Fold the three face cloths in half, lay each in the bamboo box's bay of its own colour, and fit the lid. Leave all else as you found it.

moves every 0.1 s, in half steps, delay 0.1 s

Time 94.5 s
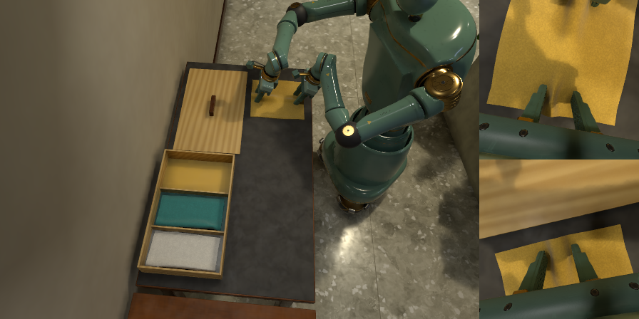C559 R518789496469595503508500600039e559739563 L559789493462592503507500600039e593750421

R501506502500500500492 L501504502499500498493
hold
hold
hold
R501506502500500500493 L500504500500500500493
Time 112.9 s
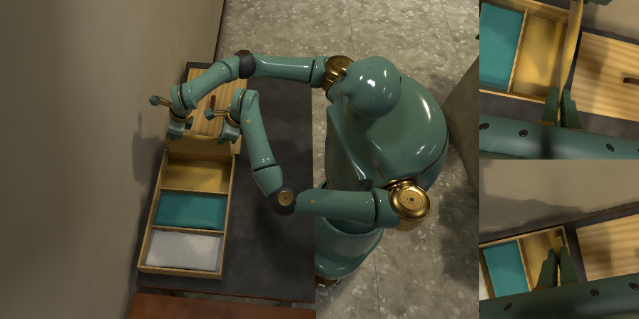C559 R444749418469595503509500600007e504718471 L484748414463593504509500600006e531721349

hold
hold
hold
hold
hold
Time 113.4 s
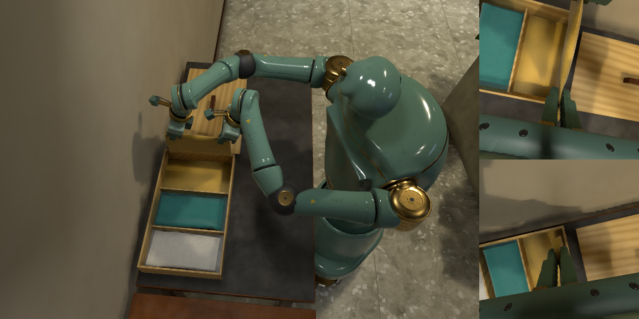C559 R444749418469595503509500600007e504718471 L484748414463593504509500600006e531721349

hold
R497500499 L497500499
R494500496 L495500498
R491502495 L494502496
R492504497 L494504496
R492506497 L494506496
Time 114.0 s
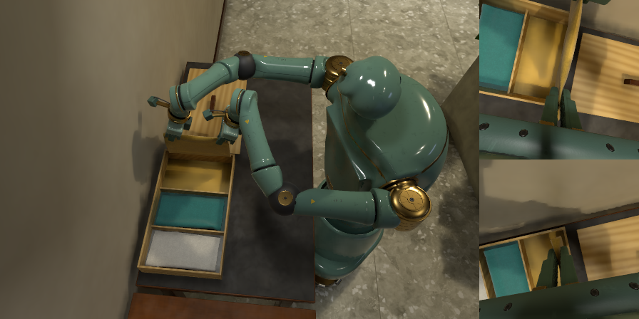C559 R443749417469595503509500600007e504718469 L483749414463593503509500600006e531722349

R494508496 L494506496
R497510497 L496508495
R498512496 L498512496
R499520498 L499522498
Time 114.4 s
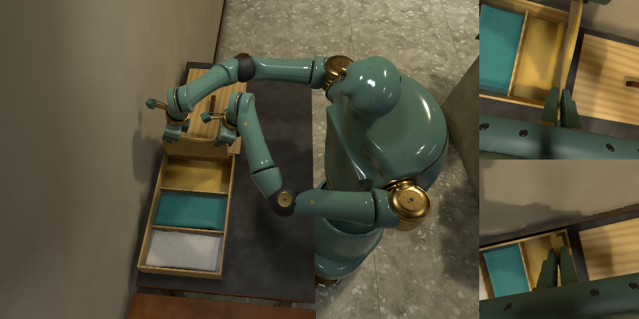C559 R441752416469595503509500600007e504719468 L481751413463593504509500600006e531723349

R502530499 L499530498
R502538499 L502536499
R502542499 L502540499
R501544497 L502544499
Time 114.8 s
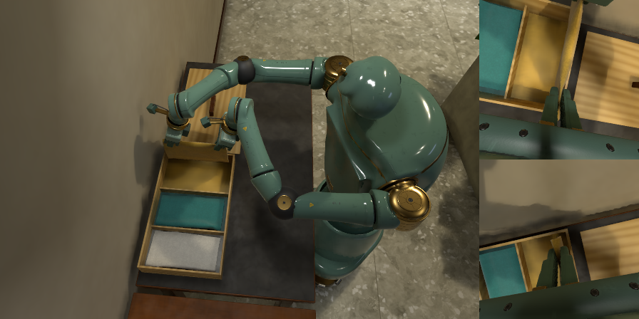C559 R441759416469595503509500600007e504724469 L481758413463593503509500600006e532729348

R501540497 L501542497
R501532493502500499500 L502534495503502501500
R501524488 L502524490
R501516482504500500500 L501518482504500500500
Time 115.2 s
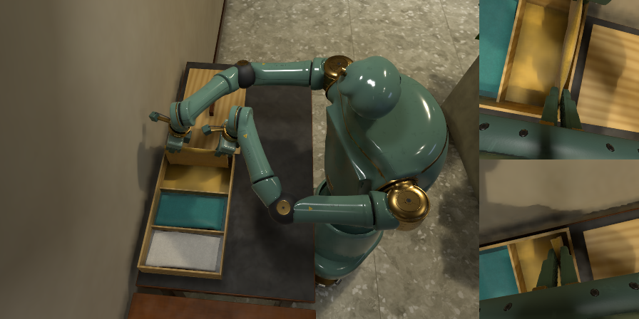C559 R441767415469595504509499600007e504728467 L481766412462593505510499600006e532734346

R499514478506500499500 L499514474506500499500
R499512474506500499500 L499512474508500498500
R500512476507500501500 L500514476506500499500
R500514480507500501500 L500514480504500500500
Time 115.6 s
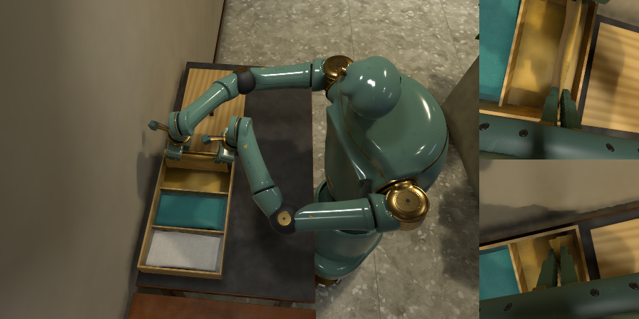C559 R441770410470595508509495599007e504728460 L481770407463593509510494599006e533738339

R500516480504500500500 L501516482506500499500
R500516480504500500500 L500518480506500499500
R500516480506500499500 L500518480506500499500
R500518480506500499500 L500518480506500499500
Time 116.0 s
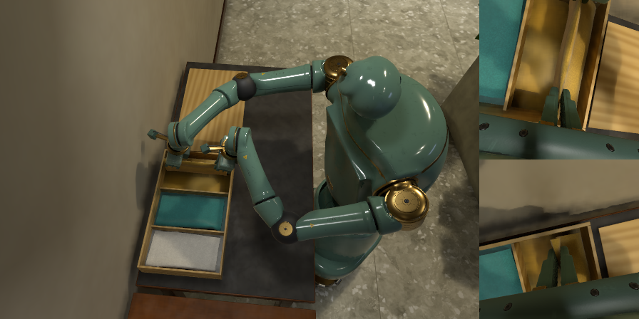C559 R440774406471595513509490599007e504729453 L480774402463592513510490599006e535742334

R500518480505500502500 L500518480506500499500
R500520480505500502500 L501520482506500499500
R500518480506500499500 L501518482506500499500
R499516483506500499495 L501518484504500500500
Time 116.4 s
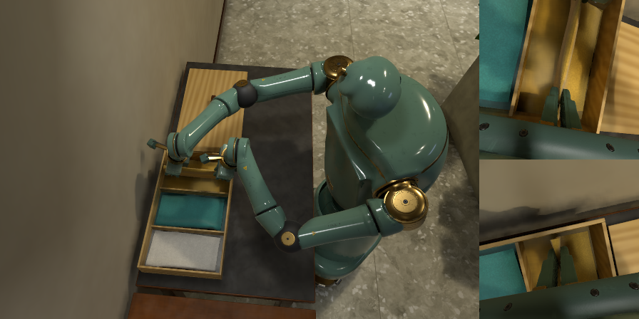C559 R440778402470594516509486599007e505730445 L480778399464592517509485598006e537746329

R500514487504500500500 L501516484504500500500
R501516488503500501500 L500514487504500500500
R501514488503500501500 L501514488
R501512488504500500500 L499514489503500501500
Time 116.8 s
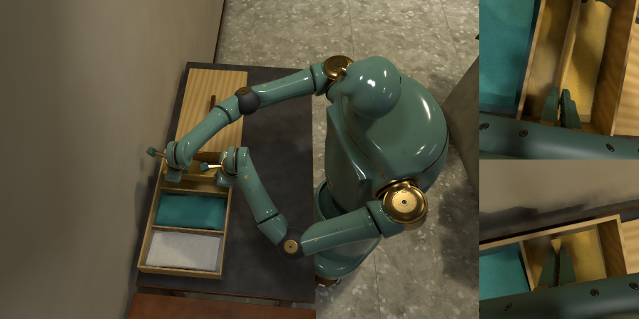C559 R440782399471594519510483598004e506730440 L480782395464591520509482598006e539749326

R500510491504500500500 L500512491504500500500
R500510491504500500500 L500510491
R501510493 L501508493502500499500
R500508496503500501500 L500508496502500499500
